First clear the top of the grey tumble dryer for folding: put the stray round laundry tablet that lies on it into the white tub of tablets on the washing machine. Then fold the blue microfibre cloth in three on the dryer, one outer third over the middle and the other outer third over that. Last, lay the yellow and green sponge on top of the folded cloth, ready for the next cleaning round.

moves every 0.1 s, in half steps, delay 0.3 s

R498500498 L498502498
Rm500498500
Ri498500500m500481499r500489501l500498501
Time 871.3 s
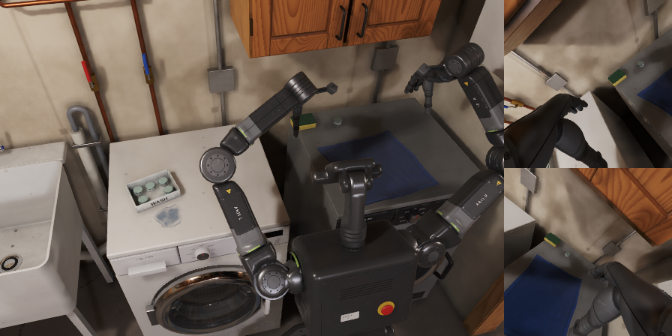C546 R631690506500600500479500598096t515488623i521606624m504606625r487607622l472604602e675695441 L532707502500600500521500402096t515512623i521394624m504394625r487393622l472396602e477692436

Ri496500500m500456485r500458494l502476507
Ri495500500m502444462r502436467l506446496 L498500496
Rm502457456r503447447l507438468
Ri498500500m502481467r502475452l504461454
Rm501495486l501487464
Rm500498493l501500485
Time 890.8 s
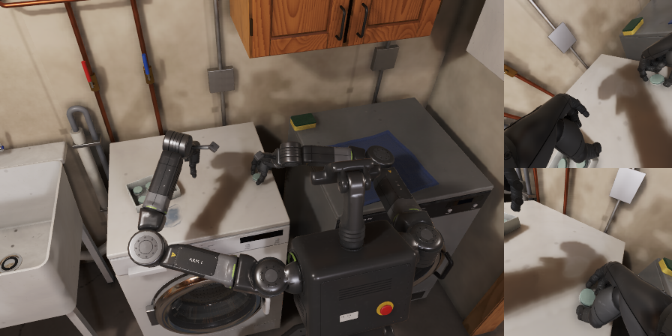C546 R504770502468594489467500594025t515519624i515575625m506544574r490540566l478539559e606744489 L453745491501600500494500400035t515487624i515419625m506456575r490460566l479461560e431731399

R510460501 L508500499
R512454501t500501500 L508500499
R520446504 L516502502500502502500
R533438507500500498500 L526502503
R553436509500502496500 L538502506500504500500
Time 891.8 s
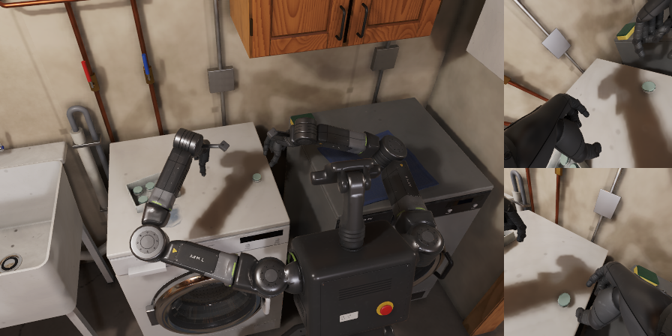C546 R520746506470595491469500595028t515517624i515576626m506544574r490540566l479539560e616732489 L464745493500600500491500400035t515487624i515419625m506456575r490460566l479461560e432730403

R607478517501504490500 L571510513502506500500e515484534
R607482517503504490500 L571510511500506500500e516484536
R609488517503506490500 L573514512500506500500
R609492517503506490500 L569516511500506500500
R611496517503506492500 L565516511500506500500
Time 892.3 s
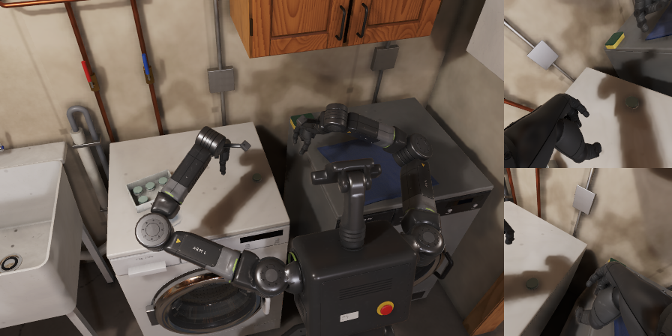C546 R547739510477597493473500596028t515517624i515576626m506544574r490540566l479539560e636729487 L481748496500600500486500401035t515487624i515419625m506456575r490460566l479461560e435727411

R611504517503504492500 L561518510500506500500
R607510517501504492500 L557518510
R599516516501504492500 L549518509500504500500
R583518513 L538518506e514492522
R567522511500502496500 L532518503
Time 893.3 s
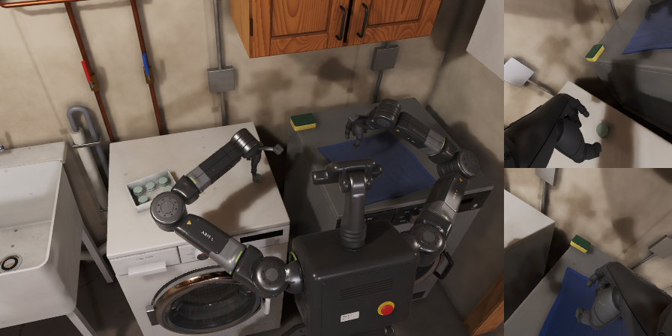C546 R590742518486599497479500598028t515517624i515576626m506544574r490540566l479539560e667735475 L504755501500600500480500402035t515487624i515419625m506456575r490460566l479461560e442724424

R500500498
hold
R498500498
L498502496
hold
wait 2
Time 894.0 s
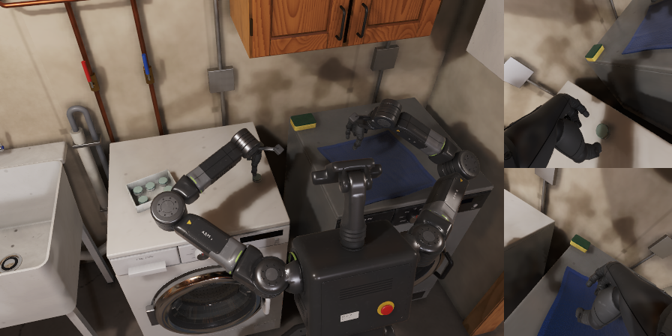C546 R589742518486599497479500598028t515517624i515576626m506544574r490540566l479539560e666735475 L504755501500600500480500402035t515487624i515419625m506456575r490460566l479461560e442724424

L502524498t500498500i500502500l500500499
L502548498t500493500i500507500m500500498r500499498
L502562496t500497500i500502500m500500499r500500499
L502558496t500492499i500507499m500500499r500500499l501500499
R500500498 L502548498t500502500i500498500m500500501r500500501l501500500
L500536498t500502500
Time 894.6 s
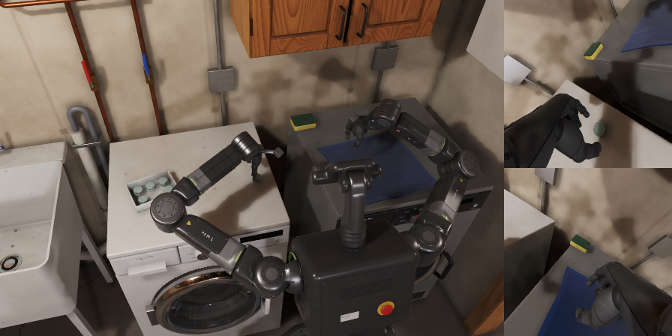C546 R589742518486599497479500598028t515517624i515576626m506544574r490540566l479539560e666735475 L504761501500600500480500402030t515484624i515423625m506456574r490460566l478461559e441728424

L500520498
hold
L500504498
hold
hold
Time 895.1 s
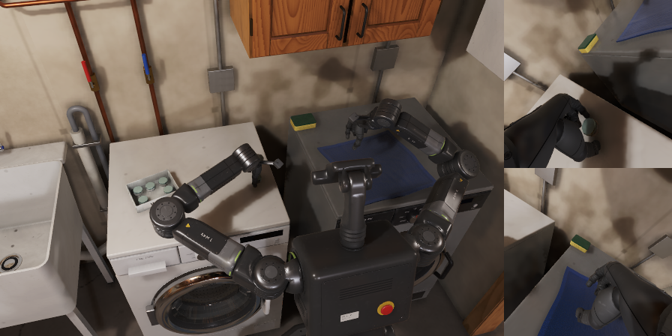C546 R589742518486599497479500598028t515517624i515576626m506544574r490540566l479539560e666735475 L504770501500600500480500402030t515484624i515423625m506456574r490460566l479461559e440731424

Lt500495500i500504500
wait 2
Lt500495500i500505500
hold
Lt500496500i500504500
Lt500496500i500505500
Lt500496500
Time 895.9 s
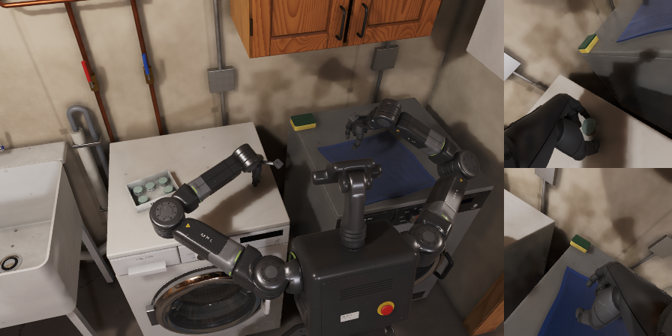C546 R589742518486599497479500598028t515517624i515576626m506544574r490540566l479539560e666735475 L504770501500600500480500402024t515480624i515426625m506456574r490460566l479461559e440731424

Lt500495500i500505500
Lt500495500i500506500
Lt500495500i500506500
Lt500497499i500504499
Lt501492498i501509498m500500498r500500498l500500499
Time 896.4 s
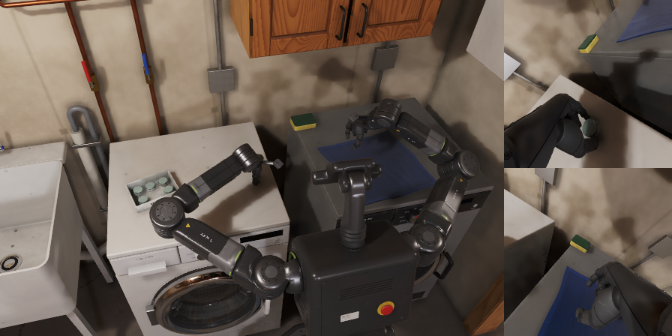C546 R589742518486599497479500598028t515517624i515576626m506544574r490540566l479539560e666735475 L505770501500600500480500402018t515476625i515429626m506456574r490460566l479461559e440731424

Lt501487496i502514496m500500497r500500497l500500497
L498496496t501485496i502515496l501500497
L494478495i502516496m500500497r500500497e500486496
L482456494m500500497r500500497l501499497e497480488
L465438490m500500497e492480477
L439434484500502500500m500500497r500500497e484488462
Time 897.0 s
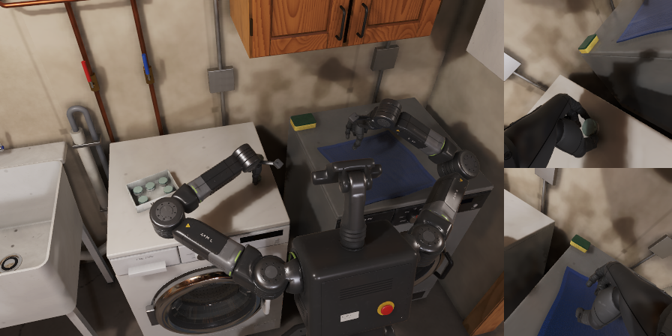C546 R589742518486599497479500598028t515517624i515576626m506544574r490540566l479539560e666735475 L504770500500600500480500402016t515474624i515431625m506456571r490460563l479461557e440730424

L416438479m500500497r500499497l500500498e477496449
L400452476500502500500e472502439
L392462473500502500500m500500497r500499497l500500498
L390472473500504500500
L390480473
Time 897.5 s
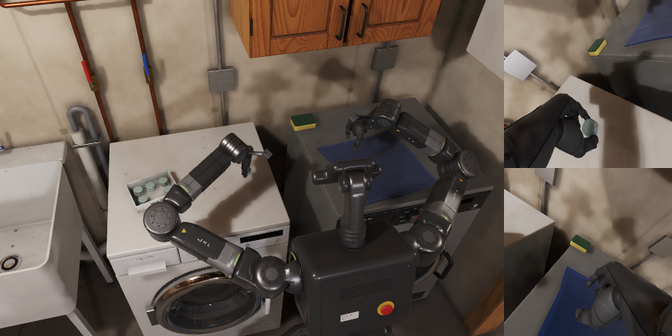C546 R589742518486599497479500598028t515517624i515576626m506544574r490540566l479539560e666735475 L490755497500600500479500402016t515474624i515431625m506456567r490460559l479460553e436728413

L388488472m500499498r499499499l500499499
L388490473500502500500
L386494472500504502500e488512461
L388496473r500498499l500499500e493508467
L388500473500502500500e494508475
